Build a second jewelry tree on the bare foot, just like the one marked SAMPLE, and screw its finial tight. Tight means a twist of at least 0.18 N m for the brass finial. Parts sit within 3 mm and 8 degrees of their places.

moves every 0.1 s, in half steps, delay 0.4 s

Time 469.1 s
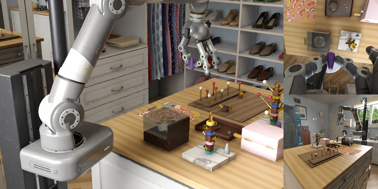C520 R552607637494599513565514425016t500479676i530594676m500519677r470595677e474537574

R510526472498538506500
R510528474498538504500
R510530474498536504500
R510530474498536506500
R510532474498536506500
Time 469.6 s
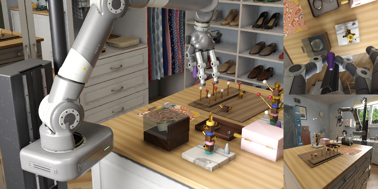C520 R555614630493599513537515408016t500479676i530594676m500519678r470595677e474537573

R510532474498536506500
R508532476498536506500
R508532476498538506500
R510534478498538506500
R510534478498536506500
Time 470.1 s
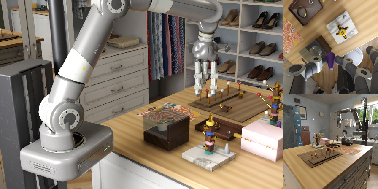C520 R558623624492599514501514401016t500479676i530594676m500519678r470595677e475538573

R508536476498536506500
R508536476498536506500
R508538478496536506500
R508538480496536506500
R508540478498536506500
